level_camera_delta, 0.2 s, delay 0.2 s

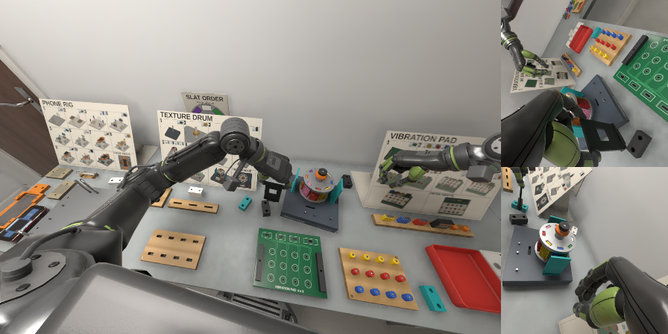R 427 418 306, -7 100 -5, -62 0 78, 9, tips 16 35 125, 23 59 126, 6 58 125, -10 40 66, -21 39 60. L 74 426 303, 6 96 26, -96 -1 28, 32, tips 15 -14 124, 15 -78 125, 6 -45 63, -10 -43 56, -22 -42 51. Base. Camera 611, 0 75 66, 100 0 0

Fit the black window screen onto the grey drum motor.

R500500500500500500499t500500500i500500500m500500500r500500500l500500500 L566503496501504499485t501484498i501516497m500500500r500500500l500500500 B500500500
